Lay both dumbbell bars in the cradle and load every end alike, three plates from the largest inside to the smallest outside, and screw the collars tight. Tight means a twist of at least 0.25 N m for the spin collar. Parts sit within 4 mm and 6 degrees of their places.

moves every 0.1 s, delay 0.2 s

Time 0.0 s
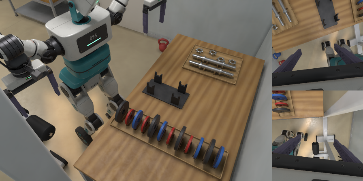C549 R405659372500600500431500427128e350614418 L520663509500600500433500426128e504613581

hold
B500500502
B500500508
B500500517
B500500526
R501500500 B500500534
R501500500 L500500501 B500500541
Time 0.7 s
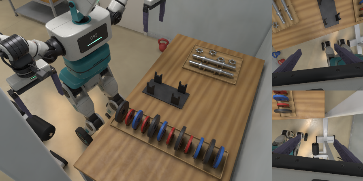C549 R412659372500600500435500424128e355614415 L520663514500600500437500422128e501613586

B500500548
B500500555
R501500501 B500500561
B500500566
L500500501 B500500570
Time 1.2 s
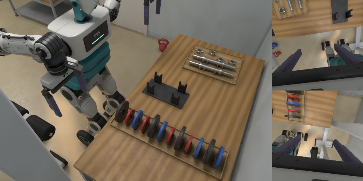C549 R440660375500600500451500413128e376614406 L519663536500600500453500412128e486613602

B500500574
B500500577
B500500579
B500500580
B500500580
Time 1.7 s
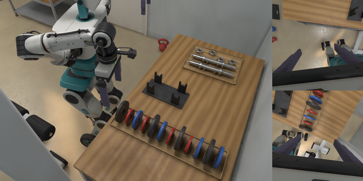C549 R480660390500600500478500402128e409613401 L508663567500600500481500402128e458613621

B500500579
B500500578
B500500575
B500500572
B500500567
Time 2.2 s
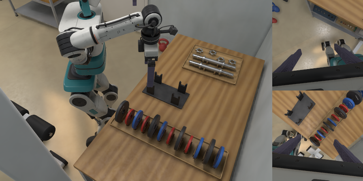C549 R515660417500600500509500400128e444613406 L489663594500600500511500401128e424613630

B500500562
B500500557
B500500551
B500500543
R500500499 L501500499 B500500536
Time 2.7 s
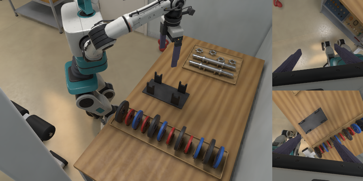C549 R535659444500600500532500405128e469613417 L468663610500600500534500406128e397613630

B500500528
B500500520
B500500512
R500500499 B501500502
B504500488
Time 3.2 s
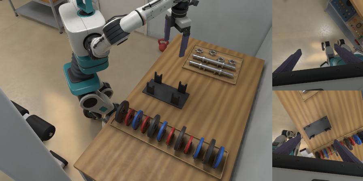C549 R541659456500600500541500409128e478614423 L459663615500600500543500410128e386613628

R500500499 B510500472
L502500499 B516499457
R501501499 B521499445
B524499438
L501500500 B524499436
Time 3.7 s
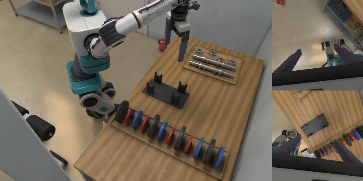C549 R539659442500600500529500404128e472614417 L477663610500600500531500405128e407613632

B522499439
B520499446
B515499458
B509499474
L498500501
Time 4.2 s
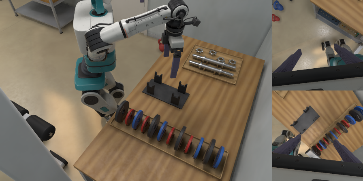C549 R531660420500600500508500400128e460614410 L508663597500600500510500401128e443613634

R499499501 B501500499
B500500499
R501500501 B501500496
B502500494
B503500493
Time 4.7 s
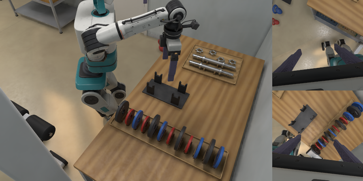C549 R530659418500600500506500400128e459614410 L510663596500600500508500400128e447613634

B504500492
B504500491
B504500489
B504500488
B505500487
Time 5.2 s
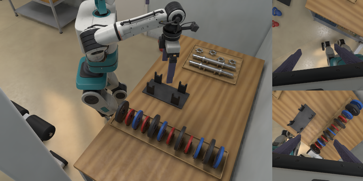C549 R528659414500600500502500400128e457614409 L514663593500600500505500400128e452613633

B505500486
L500500500 B505500485
B506500485
B506500484
B506500484
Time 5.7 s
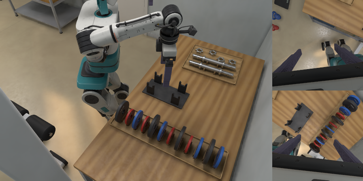C549 R525659409500600500497500400128e454614408 L521663588500600500499500400128e462613632

B506500483
B506500483
B506500483
B507500483
B507500483
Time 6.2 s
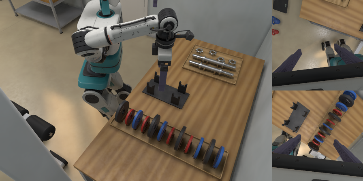C549 R521659403500600500490500400128e450614406 L529663582500600500493500400128e472613630

B506500483
B506500483
B506500484
B506500485
B505500486
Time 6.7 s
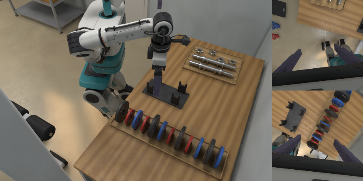C549 R517659398500600500484500401128e446614405 L536663576500600500486500401128e483613627

B505500487
B504500488
B504500489
B504500490
B503499491
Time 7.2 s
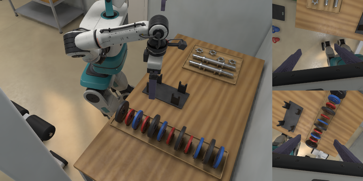C549 R513659394500600500479500402128e442614405 L541663571500600500481500402128e490613624

B503499492
B502500494
B502501495
hold
B501500499
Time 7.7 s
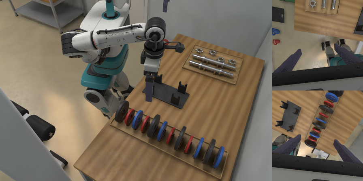C549 R511659391500600500476500403128e441614404 L544663567500600500478500402128e495613622

hold
hold
hold
hold
hold
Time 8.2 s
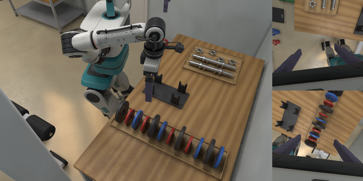C549 R511659391500600500476500403128e441614404 L544663567500600500478500402128e495613622

hold
hold
hold
hold
hold
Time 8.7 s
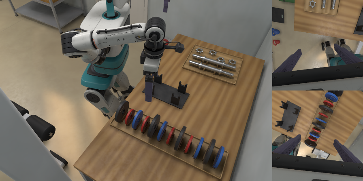C549 R511659391500600500476500403128e441614404 L544663567500600500478500402128e495613622

hold
hold
hold
hold
hold
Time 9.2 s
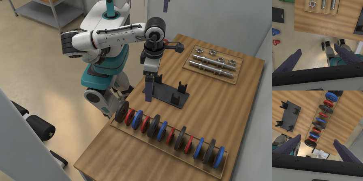C549 R511659391500600500476500403128e441614404 L544663567500600500478500402128e495613622

hold
hold
hold
B500500499
B500500490
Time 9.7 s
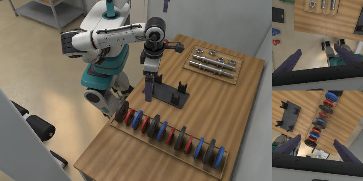C549 R511659391500600500476500403128e441614404 L544663567500600500478500402128e495613622

B500500474
R499500499 L500500499 B500500457
B500500445
B500500439
R499500500 L500500499 B500500440
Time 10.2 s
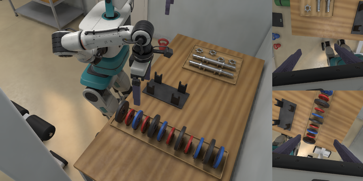C549 R495659384500600500464500407128e427614406 L549663555500600500467500406128e507613615

B500500446
R500500500 B500500458
L500500501 B500500474
hold
R502500501 L501500502
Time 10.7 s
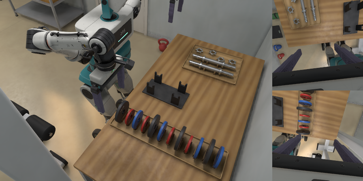C549 R469659377500600500448500414128e406614411 L554663535500600500450500413128e524613602

hold
L500500500
hold
hold
hold
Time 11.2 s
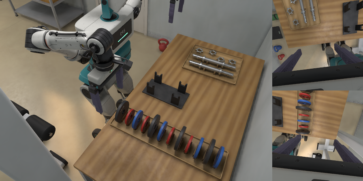C549 R470659378500600500448500414128e407614411 L554663536500600500450500413128e523613603

hold
hold
hold
hold
hold
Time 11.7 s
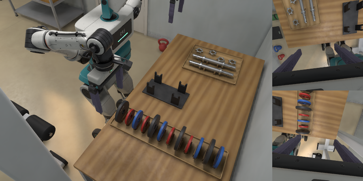C549 R470659378500600500448500414128e407614411 L554663536500600500450500413128e523613603

hold
hold
hold
hold
hold
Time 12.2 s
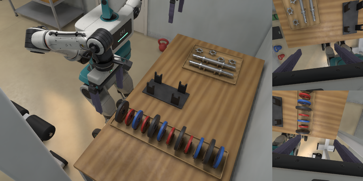C549 R470659378500600500448500414128e407614411 L554663536500600500450500413128e523613603

hold
hold
hold
hold
hold
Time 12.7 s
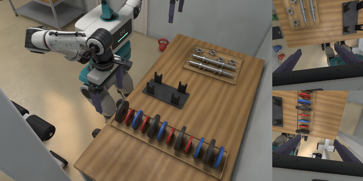C549 R470659378500600500448500414128e407614411 L554663536500600500450500413128e523613603

hold
L501500501
L503499503499499500500
L506498506498497499500
L509498510497495499500e496505511
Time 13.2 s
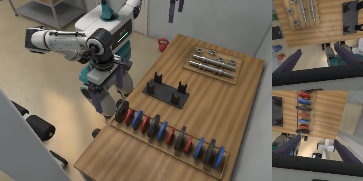C549 R470659377500600500448500414128e407614411 L555663536500600499451499413128e524613603

L513498514495493499500e494507515
L516498518494491499500e494511518
L518499523493490499500e494514521
L520500526492489500500e494517523
L522503528491488500500e494521524
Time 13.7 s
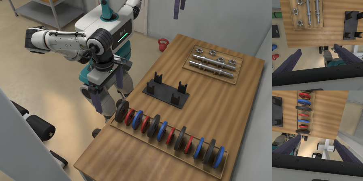C549 R470659377500600500448500414128e407614411 L562662545502599489464491407128e521619612

L523508530490488500500e495525525
L523512531489488501500e496529525
L523517530489488503500e498533523
L522523527489488504500e501537520
L522529522489489505500e504540517
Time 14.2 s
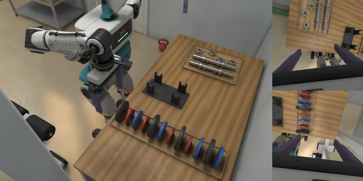C549 R470659378500600500448500414128e407614411 L575667562504595469486470406128e519634626

L521534515490491505500e507541513
L520539507491493506500e511542508
L518543498491496507500e516543502
L518544488492498507500e520542496
L517544478494500506500e524540489
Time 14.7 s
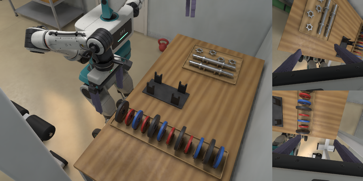C549 R470659378500600500448500414128e406613411 L586687568500587450505450413128e524658632

Re500501500 L515543470496503505500e527537483
L514539463498505504500e529530478
L513533457500507502500e530522473
L511531454502508500500e530516470
L511526452504509498500e530510466
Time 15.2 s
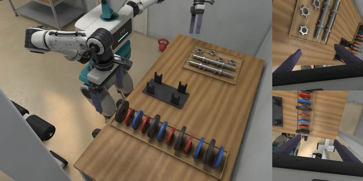C549 R470659378500600500448500414128e406613411 L595709550487582445504445417128e540677621

L510520453506510496500e529503464
L509515455508510494500e526497463
L509510458509510492500e523492463
L509505462509510491500e520486464
L510501467510509490500e516483467
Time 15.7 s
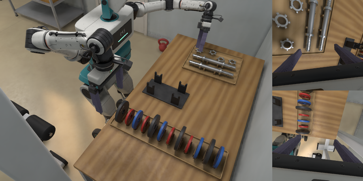C549 R470659378500600500448500414128e407614411 L600720524485590459483457411128e555678600

L511498472510508489500e513481469
Re500499500 L512494476510507489500e510480471
L513492480509507489500e507479473
L513491484509506489500e504481477
L512489488508504489500e503482480
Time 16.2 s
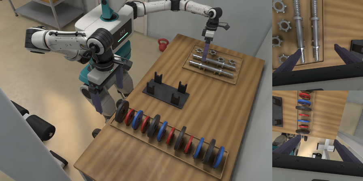C549 R470659378500600500448500414128e407614411 L606718509498598479462479410128e562667582

L511489491507503491500e501484484
L509490493505503493500e500486487
L507492495504502494500e500489491
L505494497503501495500e500493494
L503496498
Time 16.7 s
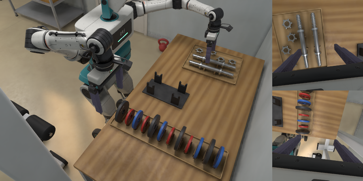C549 R470659378500600500448500414128e407614411 L611712504513599490455497411128e563659573

hold
L500500500500501500500
hold
hold
L501506500500500500460
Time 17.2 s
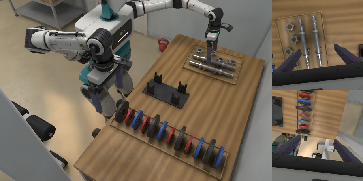C549 R470659378500600500448500414128e407614411 L612711503515598492454500411128e563658572

L502513499500500500460
L503516499500500500460
L503517499
L502518499500500500460
L502518499500500500460
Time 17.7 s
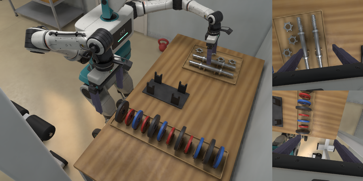C549 R470659378500600500448500414128e407614411 L613718503515599492454500411092e563660572

L503517499500500500462
L504517499
L503517499
L502517498
L502516498
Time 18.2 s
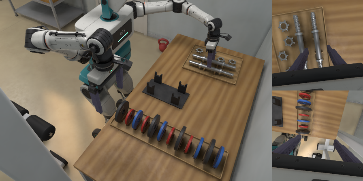C549 R470659378500600500448500414128e407614411 L615728503515599492454500411051e564665571

L502516499
L503515499
L503514499
L502513498
L502511498
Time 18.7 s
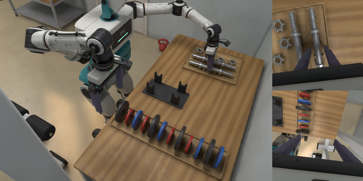C549 R470659378500600500448500414128e407614411 L616737502515599492454500411050e564669570

L501507499
hold
L500500500
L500500501500500500460
L500500500500500500460
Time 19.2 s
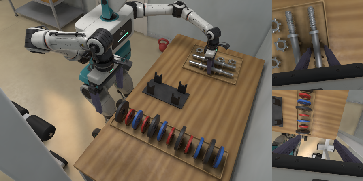C549 R470659378500600500448500414128e407614411 L617740501515599492454500411050e564670569

L500500500500500500460
L500500500500500500460
L500500499500500500475
hold
hold
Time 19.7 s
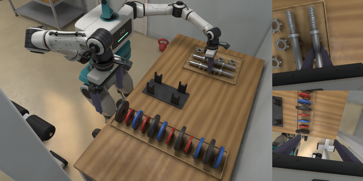C549 R470659378500600500448500414128e407614411 L617740501515599492454500411025e564670569

hold
hold
hold
hold
hold
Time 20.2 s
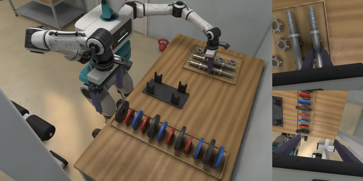C549 R470659378500600500448500414128e407614411 L617740501515599492454500411025e564670569

L500492499
L500483499
L500470499
L499462499
L499458499
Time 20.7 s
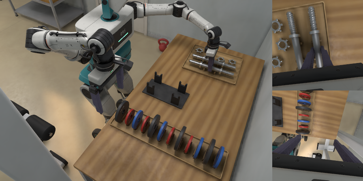C549 R470659377500600500448500414128e407614411 L617735501514599492454500411025e564668569

L500461498
L498464497
L495466495499499499500
L491471492499495499500
L487478489499491500500
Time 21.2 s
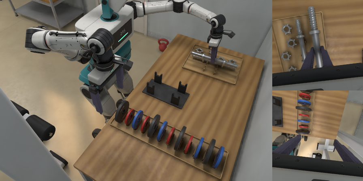C549 R470659378500600500448500414128e407614411 L616716500515598492454499411025e563660567

L484485485498487499500
L481488482498484499500e498491493
L477492479498483499500e498492490
L475494477498483500500e498494488
L475495477497484500500e499495487
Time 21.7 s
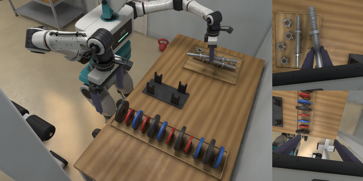C549 R470659378500600500448500414128e407614411 L607710491518598493480497402025e563656563

L476495478497484499500e498496486
L476496478498483499500e497496484
L476495478498483500500e497495481
L475494478497483499500e497495481
L475495478498483499500e495496480
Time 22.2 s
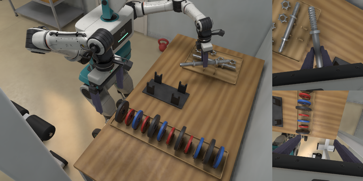C549 R470659377500600500448500414128e407614411 L593709479521598496514493401025e562654554

L475495477498484500500e494495477
L476494477497484500500e493494477
L476495478497484499500e492495477
L475495479498484499500e490496476
L475494477497483499500e489496474
